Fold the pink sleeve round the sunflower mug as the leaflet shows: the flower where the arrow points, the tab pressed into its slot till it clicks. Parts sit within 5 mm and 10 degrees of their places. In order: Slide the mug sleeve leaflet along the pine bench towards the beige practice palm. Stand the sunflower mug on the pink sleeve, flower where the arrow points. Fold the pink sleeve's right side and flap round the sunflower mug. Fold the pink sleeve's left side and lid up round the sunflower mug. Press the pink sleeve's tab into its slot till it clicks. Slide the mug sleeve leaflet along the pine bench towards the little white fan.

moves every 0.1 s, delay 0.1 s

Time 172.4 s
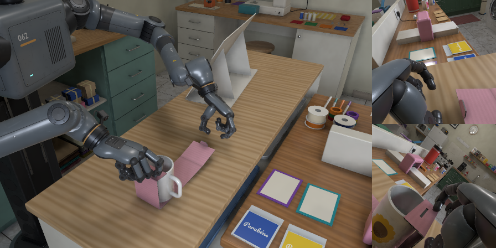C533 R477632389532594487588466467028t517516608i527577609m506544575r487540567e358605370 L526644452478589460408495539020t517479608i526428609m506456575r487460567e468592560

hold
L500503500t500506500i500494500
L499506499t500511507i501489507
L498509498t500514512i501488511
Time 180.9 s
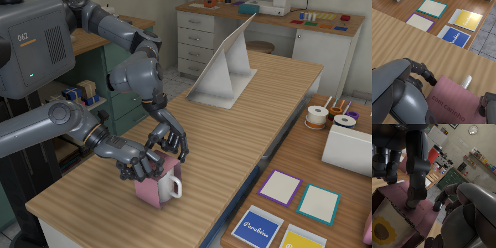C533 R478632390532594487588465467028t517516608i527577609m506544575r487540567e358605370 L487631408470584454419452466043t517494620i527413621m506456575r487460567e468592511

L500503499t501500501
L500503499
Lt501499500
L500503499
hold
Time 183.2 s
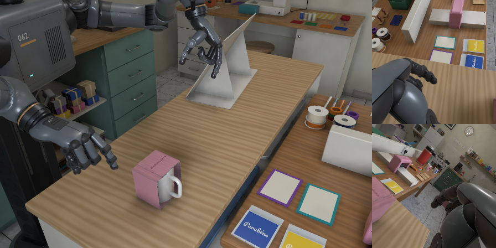C533 R454610375532594487588466467054t517498623i528594625m506544575r487540567e331586370 L513587462461584462409458500054t517502623i528406625m506456575r487460567e474577554

L525480547499509498500
L525485546499508498500
L524490546499508499500
L523494546500508499500
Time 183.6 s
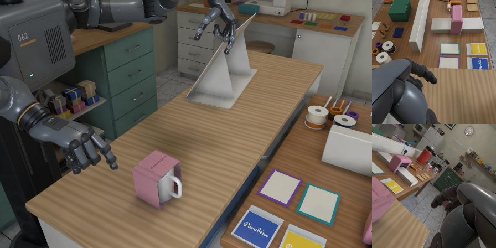C533 R454610375532594487588466467054t517498623i528594625m506544575r487540567e331586370 L524578482459585466409461513054t517502623i528406625m506456575r487460567e471573564

L524497546500507498500
L524499546499506498500e494492514
L524500545499506499500
L523500545500506499500
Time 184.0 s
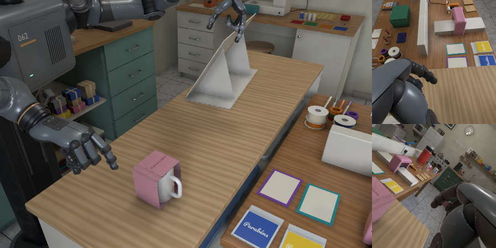C533 R454610375532594487588466467054t517498623i528594625m506544575r487540567e331587370 L534576502457585470410463524054t517502623i528406625m506456575r487460567e469571570

L524500544500506498500
L525500544499506498500
L525499544499506499500
L523499544500507499500
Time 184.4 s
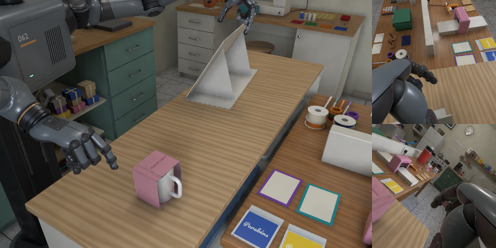C533 R454610375532594487588466467054t517498623i528594625m506544575r487540567e331587370 L545576522456586473412465532054t517502623i528406625m506456575r487460567e469568570

L519499538500506498500
L515499528500504498500
L508500516
L503500506
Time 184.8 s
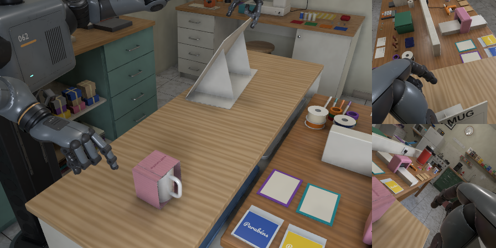C533 R454610375532594486588466467054t517498623i528594625m506544575r487540567e331587370 L553576539455586475415467540054t517502623i528406625m506456575r487460567e472561563

hold
hold
hold
Li500499500m500500502
Lt500503500i500496499m500498515r500501508
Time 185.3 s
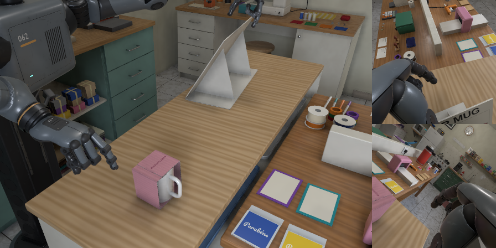C533 R454610375532594487588466467054t517498623i528594625m506544575r487540567e331587370 L554576540456586476414467540054t517502623i528406625m506456575r487460567e472560562

Lt500507500i501492499m500483536r500495531
Lt500510499i501491499m500452546r498464552
Li501493499m500441534r495436545
Lt500504499i500496499m500459515r495439523
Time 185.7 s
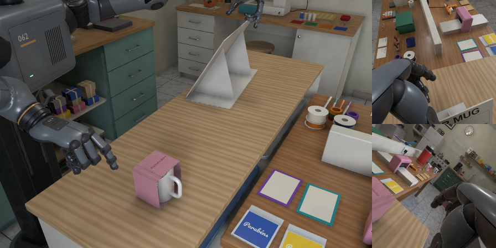C533 R454610375532594487588466467054t517498623i528594625m506544575r487540567e331587370 L554576540456586476414467540081t517510623i529396624m506429619r486445610e472560562

Lm500478501r497468503
Lm500491500r499487498
Lt500499500i500501500m500500499r500499499
L499502501t500494502i499506502m500509500r500505499
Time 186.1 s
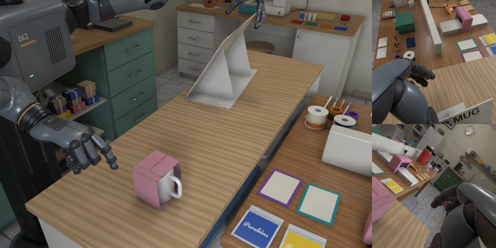C533 R454610375532594487588466467054t517498623i528594625m506544575r487540567e331587370 L554576540456586476414467540096t517513622i529394623m506395625r482396621e472560562

L497507502t500489501i499511501m500511499r501511500
L494512504t500485501i499514501m500512500r501512500
L492516505t500487500i499511500m500512500r501513500
L491518505t500489499i499510499m500512500r501512500
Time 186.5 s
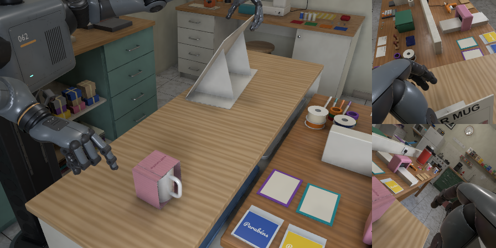C533 R454610375532594487588466467054t517498623i528594625m506544575r487540567e331587370 L552579541456586476414467540075t517499624i528407625m506408624r483407621e471563566

L491518505t500488500i499510500m500512500r501512500
L491518504t500487500i499511500m500512500r501512500
L491518505t500488500i499512500m500512500r501512500
L493516504t500490500i499512500m500505500r501510500e491506514
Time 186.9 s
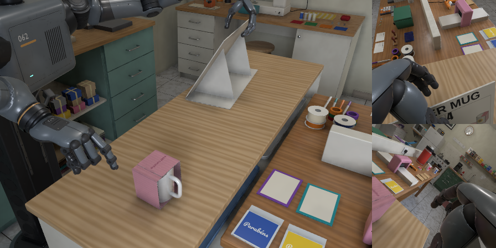C533 R454610375532594487588466467054t517498623i528594625m506544575r487540567e331587370 L548587543456586476414467540047t517485624i527420625m506423625r485423621e467570574

L495512503t500492500i499505500m500505500r500505500
L497507502t500498500i499506500m500503500r500503500
Lt500498500
Lt500497499i500504499
